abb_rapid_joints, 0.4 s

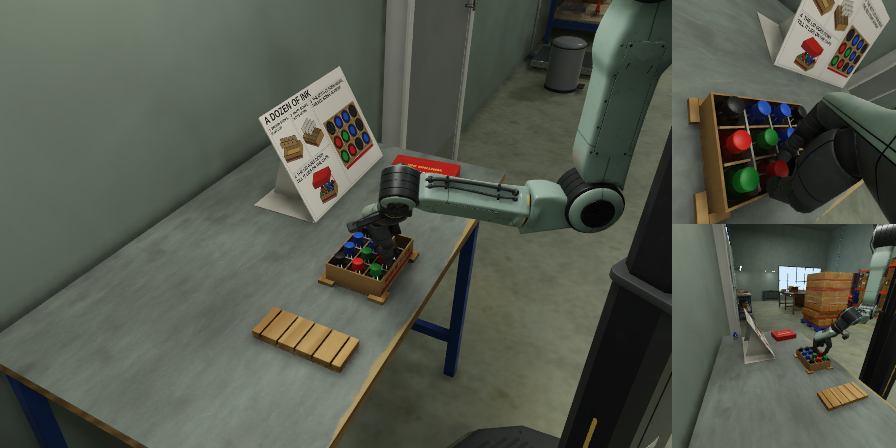R joints -54 -7 107 -36 -96 64, 378 209 74, -9 -16 -98, 94 -33 -4, 9, tips 20 36 148, 22 74 150, 8 54 76, -13 52 67. Torso joints 839. Base. Camera -401 878 842, 68 -47 -56, -58 -82 -1
MoveAbsJ [-53.6,-6.8,106.9,-36.4,-96.1,63.7], vmax, fine, tool0;
g_MoveTo 8.7;
Set_thumb [19.9,36.2,148.1];
Set_index [21.6,73.7,149.7];
Set_middle [8.3,54.3,75.6];
Set_ring [-13.5,51.5,67.5];
Set_torso [838.8];
Set_base [0.0,0.0,0.0];

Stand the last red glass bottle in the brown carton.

MoveAbsJ [-53.6,-6.9,106.5,-36.4,-95.7,64.0], vmax, fine, tool0;
g_MoveTo 0.0;
Set_thumb [22.9,46.2,145.1];
Set_index [22.6,63.7,146.7];
Set_middle [8.3,54.5,75.7];
Set_ring [-13.4,51.6,67.5];
Set_base [-0.1,0.0,0.0];
